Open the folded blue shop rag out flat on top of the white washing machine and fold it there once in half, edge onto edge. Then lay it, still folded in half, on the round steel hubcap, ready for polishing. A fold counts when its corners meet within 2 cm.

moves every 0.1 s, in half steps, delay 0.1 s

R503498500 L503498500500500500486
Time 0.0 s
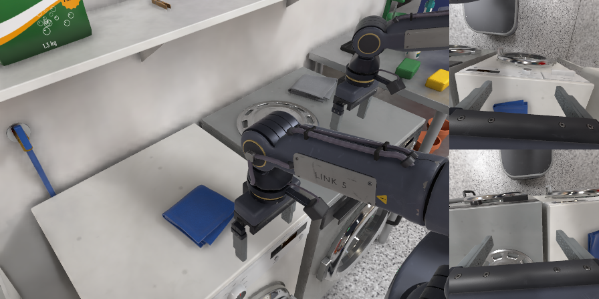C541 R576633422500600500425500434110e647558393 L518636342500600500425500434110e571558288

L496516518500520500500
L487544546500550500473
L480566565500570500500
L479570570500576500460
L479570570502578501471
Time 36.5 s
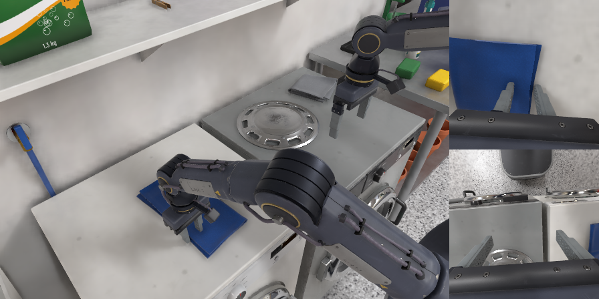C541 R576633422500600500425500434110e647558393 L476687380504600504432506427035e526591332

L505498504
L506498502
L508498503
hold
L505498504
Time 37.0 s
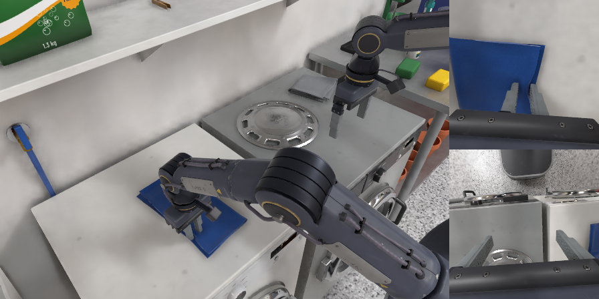C541 R576633422500600500425500434110e647558393 L477687381504600504432506427013e526591333

L505498504
L505496504
L506494502
L506494502
hold
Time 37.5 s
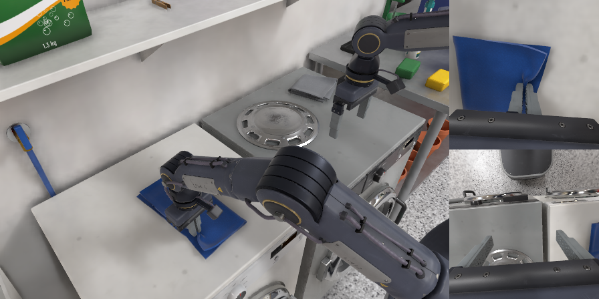C541 R576633422500600500425500434110e647558393 L478687382504600504432506427005e526590333

hold
hold
hold
Le492506491
Le488510483
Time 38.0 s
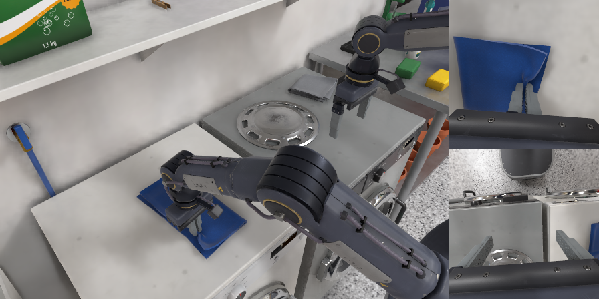C541 R576633422500600500425500434110e647558393 L478686382504600504432506427005e526590332

L496498495
L479494478
L461490462
L456488456
L466486469495500506500
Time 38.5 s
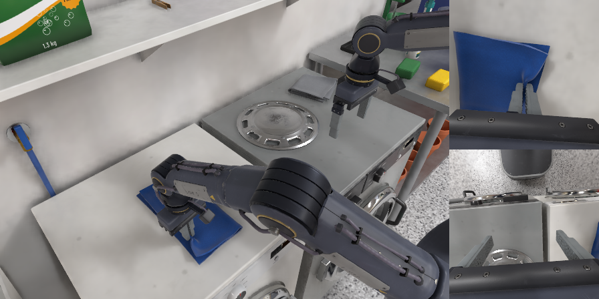C541 R576633422500600500425500434110e647558393 L473685377504600504432506427005e524592329

L489480489477500523500
L511472511459500536500
L533468533450500545500
L546470546452500546500
L555474553462500539500
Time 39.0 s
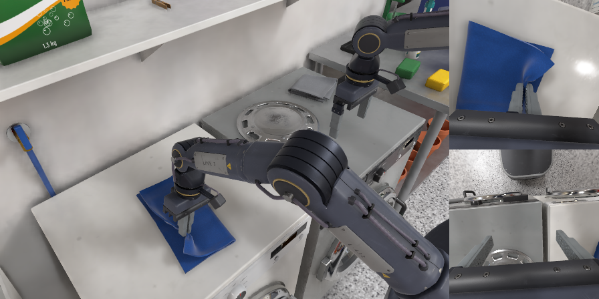C541 R576633422500600500425500434110e647558393 L474679380477594474436465432005e535587344

L559478554471500528500
L558484553476500522500
L560490557477500520500
L562494561483500515500e539526561
L561498558491500508500
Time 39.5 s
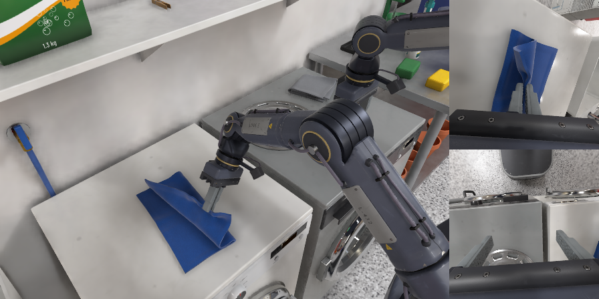C541 R576633422500600500425500434110e647558393 L487676393460580456445441441005e546588359

L561502558
L565506560
L562510561
L558512555
L553516549
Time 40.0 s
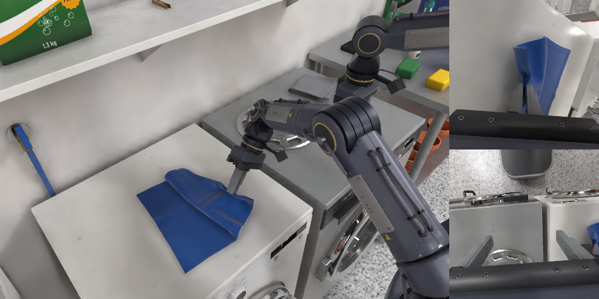C541 R576633422500600500425500434110e647558393 L504678410458579454446438443005e556596372

L550520547
L546522546
L544520542
L527512524
hold
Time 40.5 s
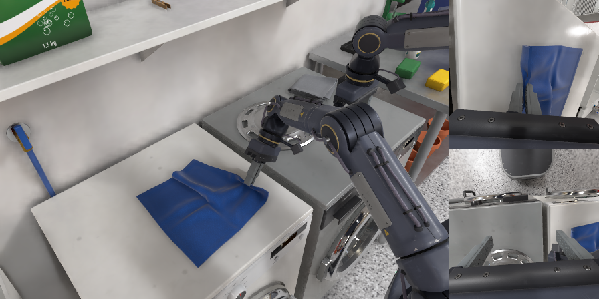C541 R576633422500600500425500434110e647558393 L515683420458578454446438443005e561603379

L501498498
hold
hold
hold
L500500497
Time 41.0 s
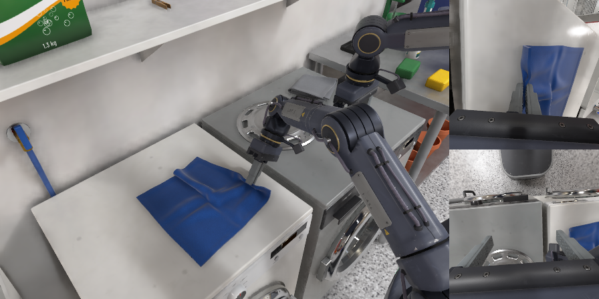C541 R576633422500600500425500434110e647558393 L515683420458579455446438443005e561603379

hold
hold
hold
L503498500503500500523
L503498502505500496524
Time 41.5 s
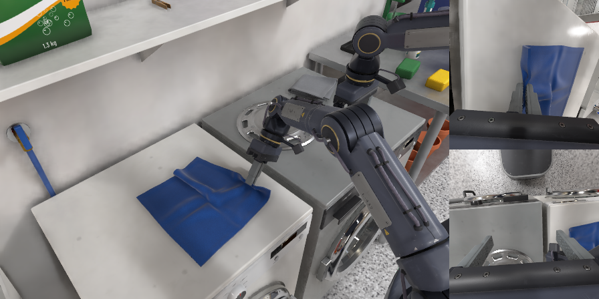C541 R576633422500600500425500434110e647558393 L515683420458579455446438443005e561603379

L505496504
L506496505504500495526
L511492506508500493500
L511486509511500489503
L513474510519500482500
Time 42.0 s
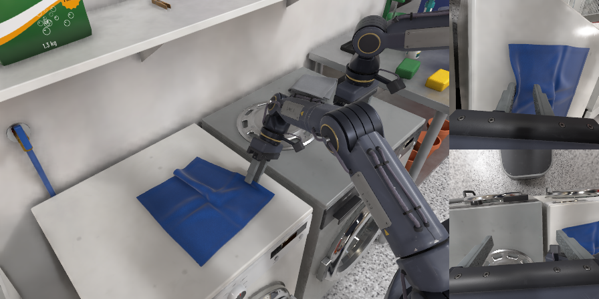C541 R576633422500600500425500434110e647558393 L517682422462583459443444439034e560602378

L510466510525500474503
L494458505532500472500
L472458503534502476504
L435470505535504487500
L404484509534506499503
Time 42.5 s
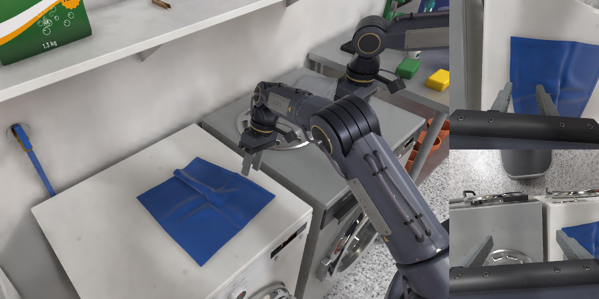C541 R576633422500600500425500434110e647558393 L514673424480596482434473430041e552592367

L387494511535506504500
L386496510533506506504
L386496510534506509500
L385496511534506509500
L392498515531504506500
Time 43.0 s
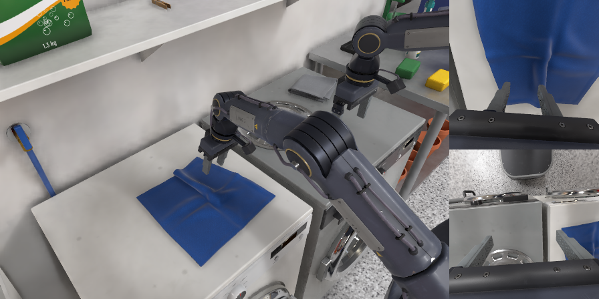C541 R576633422500600500425500434110e647558393 L482672428475596515430493428048e537594355

L407506519526504505500
L429520529
L450528535506502502505
L479522527
L494508511502500501500
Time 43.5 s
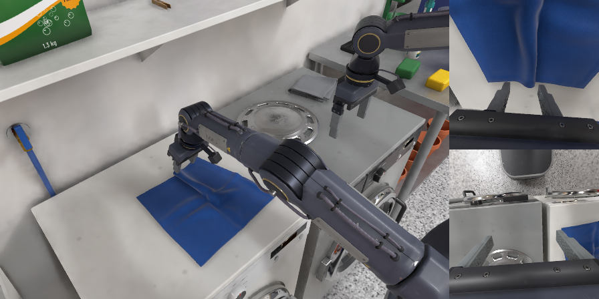C541 R576633422500600500425500434110e647558393 L465677434474593526429500430048e530610359

hold
hold
L503498500500500500497
hold
hold
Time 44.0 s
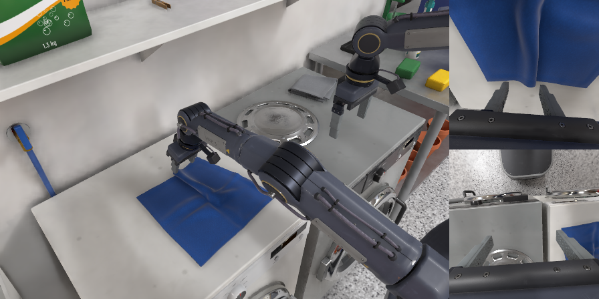C541 R576633422500600500425500434110e647558393 L465677435474593526429500429053e530610359

hold
hold
hold
L504498498
hold
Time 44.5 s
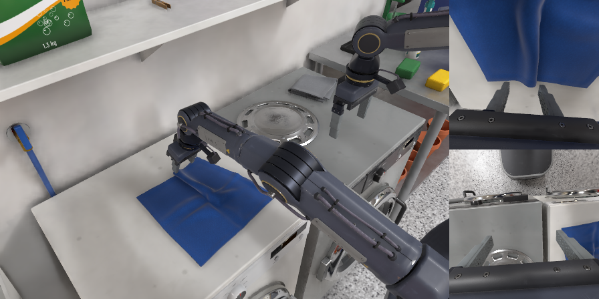C541 R576633422500600500425500434110e647558393 L466677435474593527429500429050e530610359

hold
hold
L498516493500494500500
L495532491500490500500
L496538492500492500500
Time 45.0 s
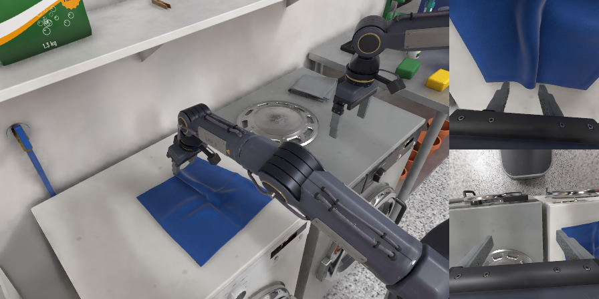C541 R576633422500600500425500434110e647558393 L465680434473593525432500427050e530611359

L500532497
L501530498
L501526498
L502516497
hold
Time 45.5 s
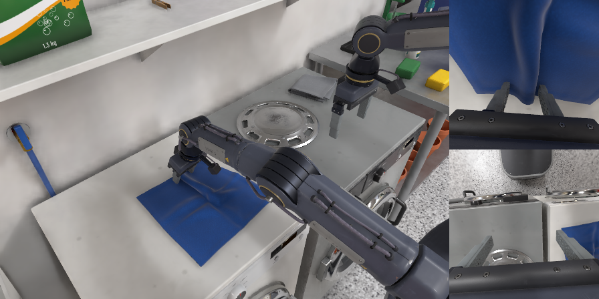C541 R576633422500600500425500434110e647558393 L464687433473593525433500426050e529614359

hold
hold
hold
hold
L501500498500500500540
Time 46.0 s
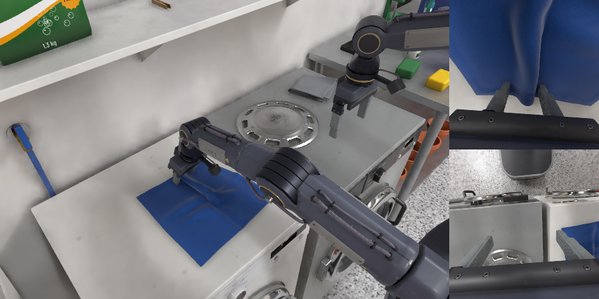C541 R576633422500600500425500434110e647558393 L464687433472593525433500426050e529614359

L501500498500500500540
L503500500500500500540
L503498500499500502540
L503498500499500502540
L501500498500500500537
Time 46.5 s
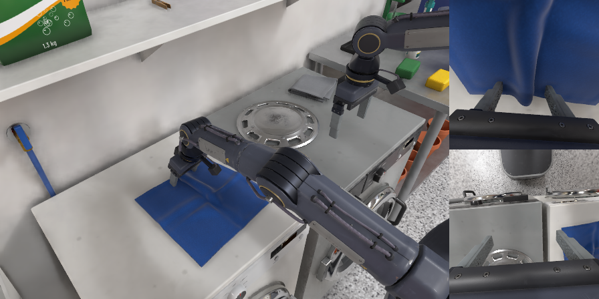C541 R576633422500600500425500434110e647558393 L464687433472593525433500426081e529614359

hold
hold
hold
hold
hold
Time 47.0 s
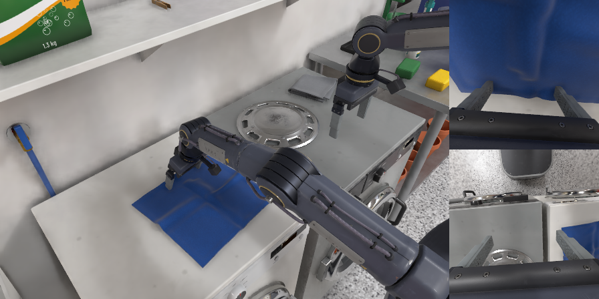C541 R576633422500600500425500434110e647558393 L464688433472593525433500426110e529614359

hold
hold
hold
R494506498 L503474492
R484514495500496500489 L506452482500502500490
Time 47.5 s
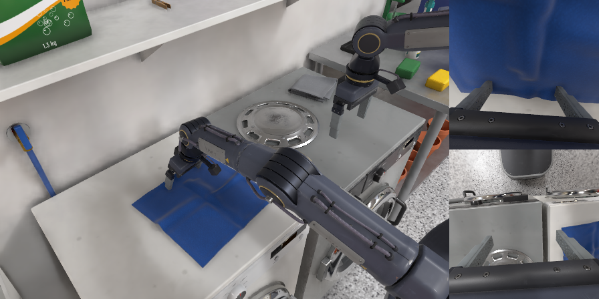C541 R576633422500600500425500434110e647558393 L464687433472593525433500426110e529614359

R471526492500478500500 L510444462494520501500
R457536490500456500474 L514454437487542497474
R440546486500436500500 L517466410482558496500e475450422
R429556483500426500475 L521474392478568496474
R428560482500424503500 L524478384478570496500
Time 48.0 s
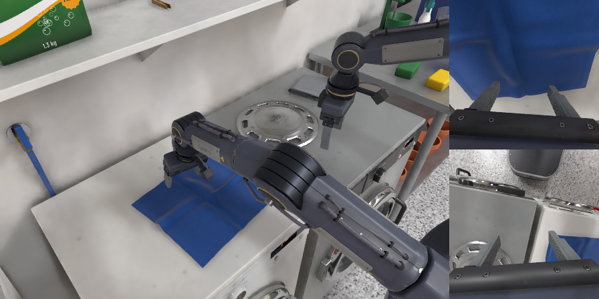C541 R563644419501600500458500409070e634563396 L468676415483596523410494456071e525599343

R427560483500424503483 L525480383476572494484
R427558483499422502500 L527480381476572494500
R424560484500420500484 L525480380475572496483
R427560483500422500500 L527482381475572496500
R432560483500424503493 L529486388478570496492
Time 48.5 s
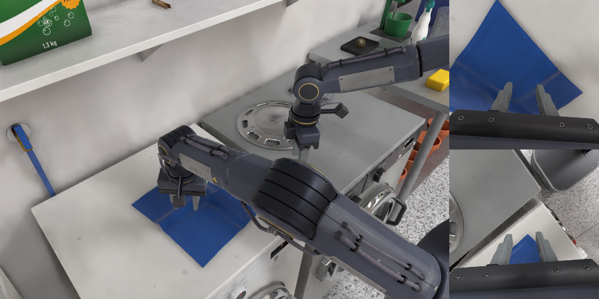C541 R545658416501600500519500402039e620573400 L473672389495599511401494512039e525591327

R437562484500430503500 L536498399481566495500
R442562480500436503500 L542512411487560497500
R449564478500446500500 L550528430493554499500
R459560478499454502500 L550536443497546500500
R475538486500472503500 L536526467498528499500
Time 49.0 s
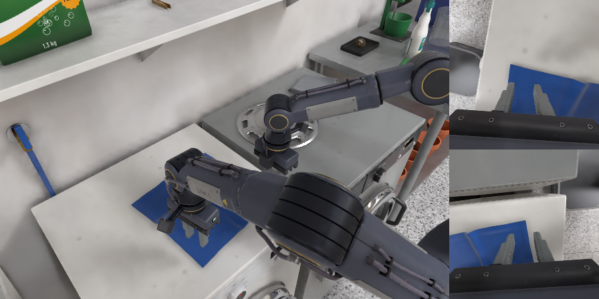C541 R530675411501600500568499427033e604588402 L482675366499600500421499561033e528583313

hold
L506498499500502500500
R504498501
hold
R503502500 L502500501
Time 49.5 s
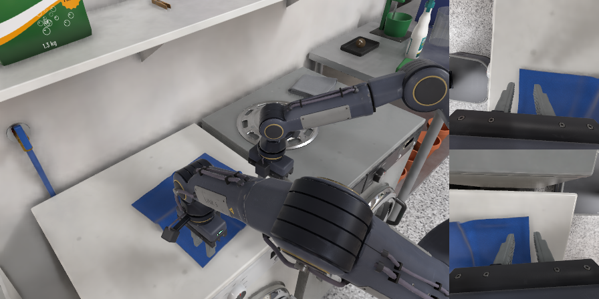C541 R528678410500600500574500433033e601592402 L485677363500600500427500568033e529581309

R503518502500500500500 L503518500
R503536502500498500500 L504536501500498500500
R505540504 L504540501
R503534502 L504534501
R503528500 L503528500
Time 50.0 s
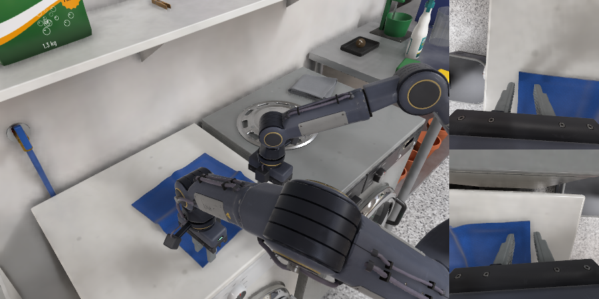C541 R528685410500600500575500434033e600596403 L486685364500600500426500567033e527584311

R503526500 L504526498
R503516500 L503516500
L503504500
hold
hold
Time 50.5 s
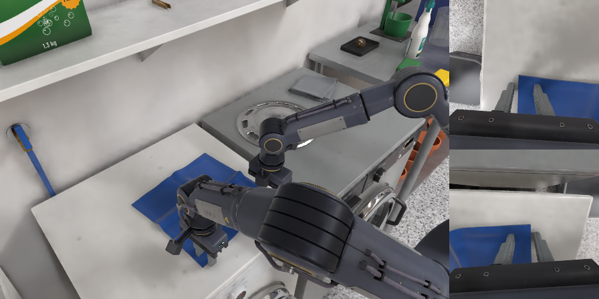C541 R528689410499600500575501434033e599597403 L486688363499600500426500567033e525586312

R503504500498500499487 L502500501500500500487
R502504501498500499476 L500500500500500500476
R500504503 L499500502
R500504503500500500467 L499500502498500499467
R502504501 L500500503
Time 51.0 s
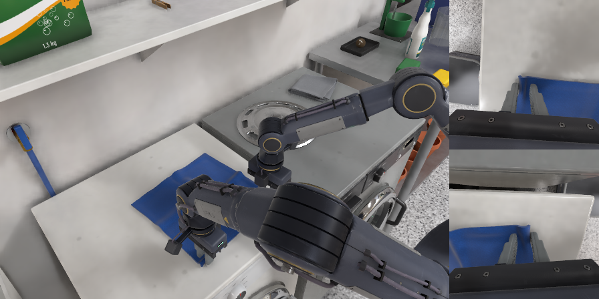C541 R527689411499600500575500434010e599598404 L485688364499600500426499567008e525586312

R503502500
R502504501 L500502503
R502504501
R500504503 L500500503
R500504503 L499500504
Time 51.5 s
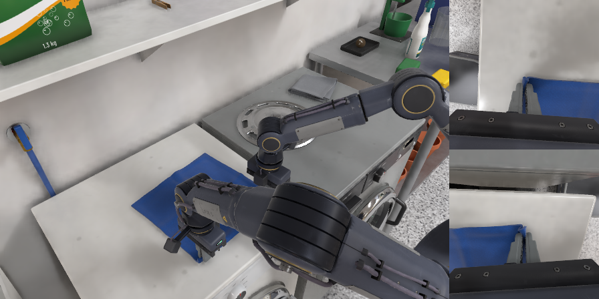C541 R527689411500600500575500434005e598598404 L485688364500600500426500567005e525587313

R500504503 L498502503
R500504503 L498502503
R499502504 L500500503
R500500503 L500498503
hold
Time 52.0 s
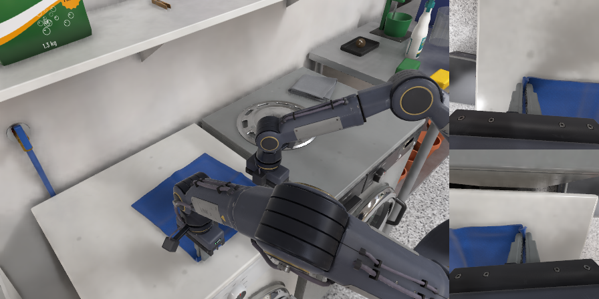C541 R526688412500600500575500434004e598599404 L484688365500600500426500567005e525587313

hold
hold
R506498499 L504496498
R515480491 L514478488
R526460480 L526458480
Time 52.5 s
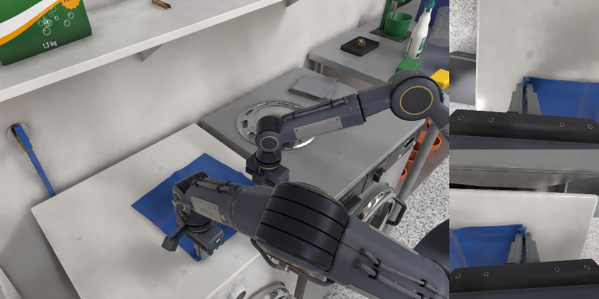C541 R526688412500600500575500434004e598599404 L484688365500600500426500567005e525587313

R532444472 L534444473e530462465
R534442473 L534442473
R526442480 L526444477
R521440483 L521440483
R518440486 L518438486500500500500
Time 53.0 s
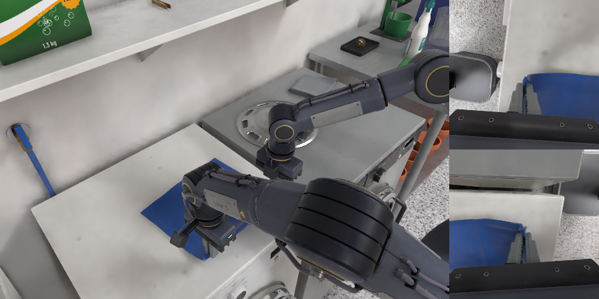C541 R533673405500600500575500434004e606585401 L491673359500600500426500567005e534576305

R517438488 L517438488
R509442495 L509444495
R503454500 L502454501
R498472503 L498470503
hold
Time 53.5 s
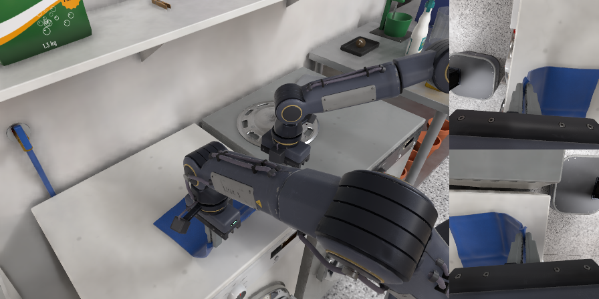C541 R534661404500600500575500434004e610581400 L492661357500600500426500567005e539572302

hold
hold
hold
hold
R504498501
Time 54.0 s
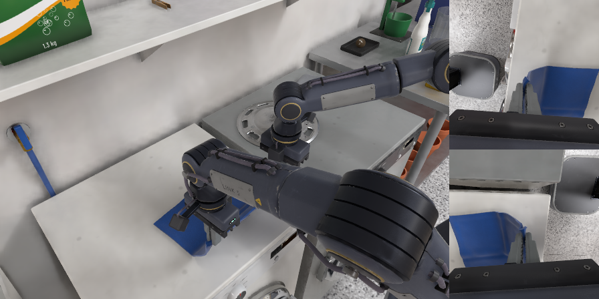C541 R534661404500600500575500434004e610581400 L492660357500600500426500567005e540572302

hold
R504498501
hold
hold
R483492522 L481492521
